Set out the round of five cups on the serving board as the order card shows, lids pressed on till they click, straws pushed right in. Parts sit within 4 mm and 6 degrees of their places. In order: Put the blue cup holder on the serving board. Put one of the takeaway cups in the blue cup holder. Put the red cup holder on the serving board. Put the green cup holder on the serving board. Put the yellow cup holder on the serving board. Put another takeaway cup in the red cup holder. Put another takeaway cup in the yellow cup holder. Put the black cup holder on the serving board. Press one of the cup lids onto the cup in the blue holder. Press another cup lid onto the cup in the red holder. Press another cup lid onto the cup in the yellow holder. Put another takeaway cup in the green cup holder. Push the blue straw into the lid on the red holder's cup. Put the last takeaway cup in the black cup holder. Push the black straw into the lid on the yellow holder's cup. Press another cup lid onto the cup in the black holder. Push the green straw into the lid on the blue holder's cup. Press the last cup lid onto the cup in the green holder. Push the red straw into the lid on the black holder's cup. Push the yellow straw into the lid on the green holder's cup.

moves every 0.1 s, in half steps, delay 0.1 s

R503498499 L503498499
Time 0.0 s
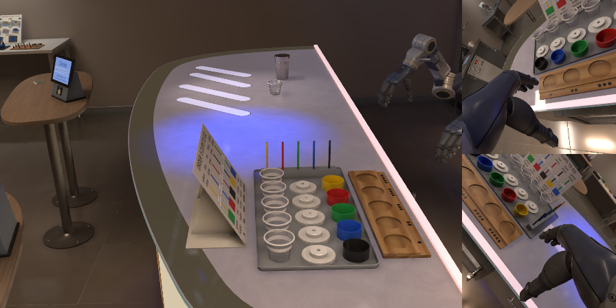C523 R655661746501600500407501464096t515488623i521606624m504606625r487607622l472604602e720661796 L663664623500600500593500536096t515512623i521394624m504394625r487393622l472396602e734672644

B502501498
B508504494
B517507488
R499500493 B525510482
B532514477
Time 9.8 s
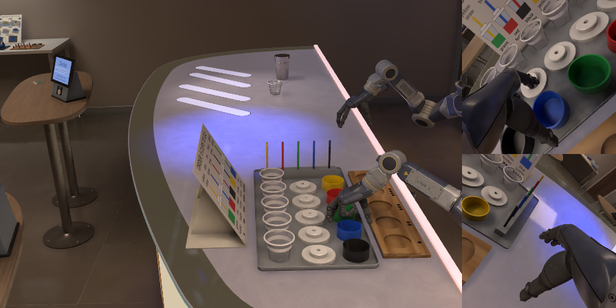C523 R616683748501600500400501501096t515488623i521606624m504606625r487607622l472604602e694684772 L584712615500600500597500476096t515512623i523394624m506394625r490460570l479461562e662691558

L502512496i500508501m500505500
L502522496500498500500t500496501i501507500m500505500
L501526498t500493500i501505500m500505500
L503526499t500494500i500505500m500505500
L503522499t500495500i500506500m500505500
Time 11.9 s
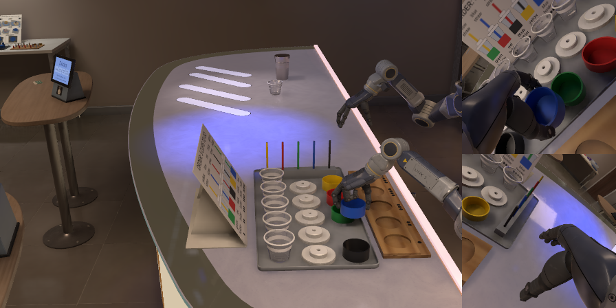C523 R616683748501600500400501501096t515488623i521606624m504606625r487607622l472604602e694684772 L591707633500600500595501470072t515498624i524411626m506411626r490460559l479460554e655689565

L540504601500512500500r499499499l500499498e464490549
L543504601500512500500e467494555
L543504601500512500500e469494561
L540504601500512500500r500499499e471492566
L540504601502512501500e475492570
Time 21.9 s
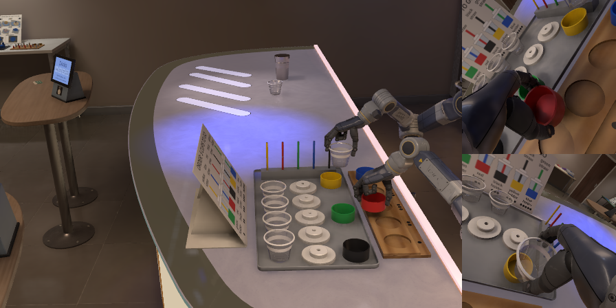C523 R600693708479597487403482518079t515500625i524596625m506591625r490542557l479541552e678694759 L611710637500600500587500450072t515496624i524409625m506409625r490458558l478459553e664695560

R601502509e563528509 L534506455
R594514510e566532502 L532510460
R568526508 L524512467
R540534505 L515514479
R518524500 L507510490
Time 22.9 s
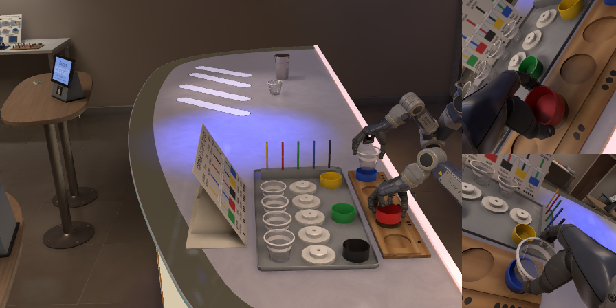C523 R620701710481597487403483518079t515500625i524596625m506591625r490542557l479541552e699705757 L618714626500600500587500450072t515496625i523409626m506409625r490458557l478459552e677701555

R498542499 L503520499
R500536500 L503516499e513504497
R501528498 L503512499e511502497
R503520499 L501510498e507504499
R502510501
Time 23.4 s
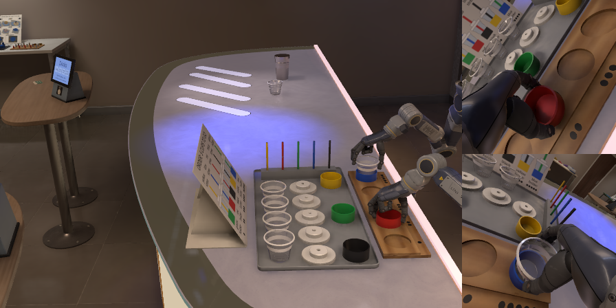C523 R620710710480597487403483517079t515500625i524596625m506591625r490542557l479541552e707711751 L618719626500600500587500450072t515496625i523409626m506409625r490458557l478459552e680703555

hold
L502502501
hold
Rt501504500i499494501 Lt500494500i500503500m501503500
Rt500501500i500498500 L502500501t500498500i500501500m500501500
R503498499t500499500i500501500m500501500 L502498501t500501500i500499500m500499500
R503496499t500498500i500502500m500503500 L503496499t500502500i500498500m500498500
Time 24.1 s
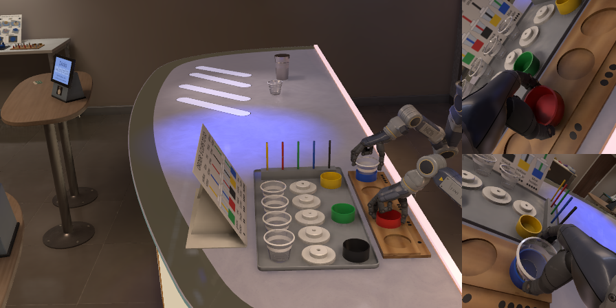C523 R620711710480597487403483518080t515499624i524597625m506591625r490542557l479541552e707711751 L618719626500600500587500450074t515498624i524409626m506409625r490458557l478459552e680703555

Rt500497500i500503500m500504500 L503492499t500503500i500496500m500496500
Rt500496500i500503500m500505500 L503472499t500504500i500495500m500495500
R503496499t500490499i500505500m500512500r500498503l500499503 L502456501t500509500i500492500m500491500r500502503l501502502
R502492501i500503500m500511500r500497504 L498456504r500503504l501502505
R502486501i500503500r500499506 L493466505500498500500r500501506
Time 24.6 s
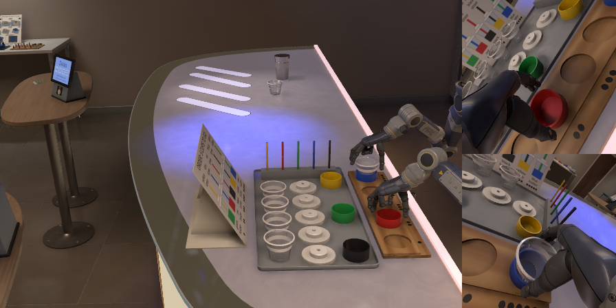C523 R620710710480597487403483518096t515489623i524604625m506604626r490540560l478540554e706711751 L618711627500600500587500450093t515507624i524399626m506399625r490460560l479461554e674699555

R502462501t500499500r500500504l500500502e464476527 L485476508i500499500
R500438500r500501503e440458539 L477484511500496500500r500499503l500500502
R493432496503498499500r500500502l500500502 L469490516r500500502l500500502
R484442492504494497500r500500502 L463496519502496501500
R469460486505488496500l500500502 L458502521502494501500r500500501l500500502
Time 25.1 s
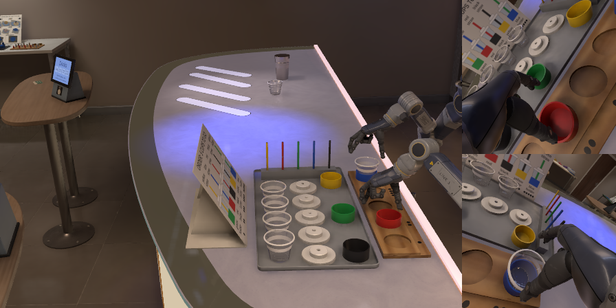C523 R618695710482598488403483515096t515488623i524606624m506606625r490540565l478540557e691700759 L610707630500600500588500453095t515508624i524398625m506398625r490460565l479461558e666695558

R451478482506484492500 L452506523499494502500e468484519
R432500474509480491500 L450508524499494502500e467482521
R421518471510476489500l501499501 L450510524502494501500e469488525
R417532469511474488500 L452512525502494501500
R419540470512474490500 L452510523499494502500
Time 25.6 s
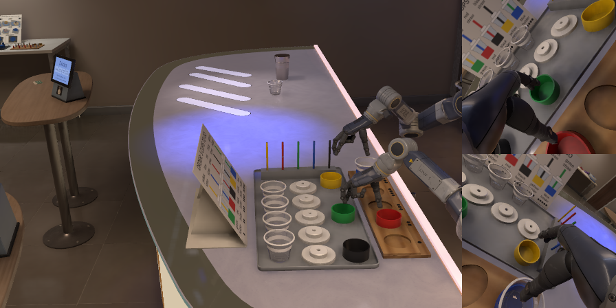C523 R599697703494600494400494494096t515488623i524606624m506606625r490540566l479540559e672689758 L596710637500600500591500458095t515508624i524398625m506398625r490459566l479461560e657691564

R434548475510478494500e463486481 L455508522499494502500
R451556482507484495500 L460508520502494501500
R470558489505490496500 L469506516
R486554493503494499500 L478504511499496502500
R497532496 L490502506499498502500
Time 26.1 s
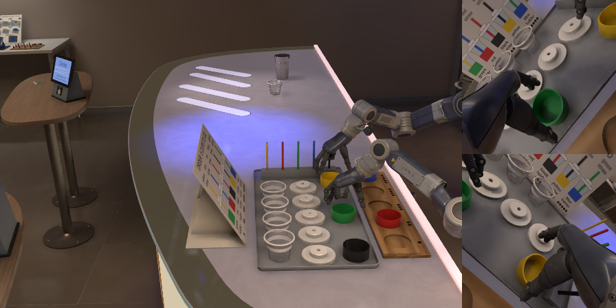C523 R586711698501600500402501480096t515488623i524606624m506606625r490540566l479539559e666689753 L585712642500600500593500463095t515508624i524398625m506398625r490459566l479461560e651688571

R502510501 L499500502
hold
hold
R502498514500504500500
R501498530500506500500
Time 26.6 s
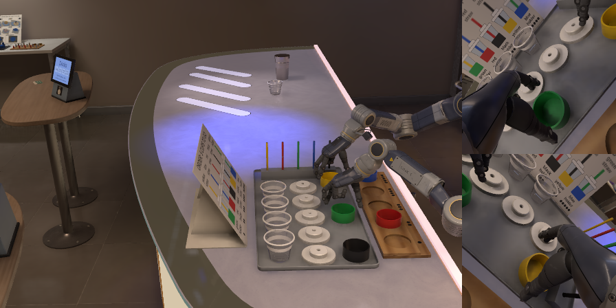C523 R586713700500600500402500481096t515488623i524606624m506606625r490540566l479539559e667690754 L585713643500600500593500463095t515508624i524398625m506398625r490459566l479461560e651688571

R501498534500506500500
R502498530500506500500
R503498517
hold
hold
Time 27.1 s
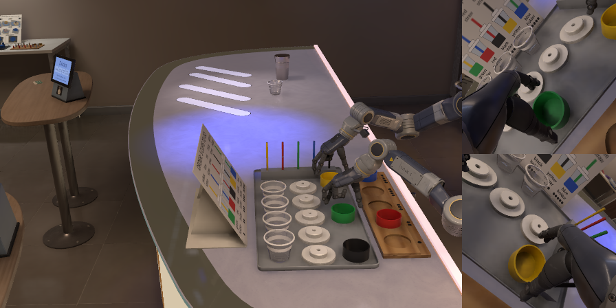C523 R586712706500600500401500484096t515488623i524606624m506606625r490540566l479539559e669691755 L585713643500600500593500463095t515508624i524398625m506398625r490459566l479461560e651688571

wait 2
R502512501t500506502i500493501m500496500e504500502 L503518499t500496500i500502500m500505500
R500524500t500507502i500492501m500495500 L504536497t500495500i500503500
R502528501t500506501i500493501m500495500 L504536497t500496500i500503500m500505500
R503526499t500504500i500495500m500495500 L501526498t500496500i500504500m500505500
R503520499t500503500i500495500m500495500 L501514498t500495500i500504500m500505500
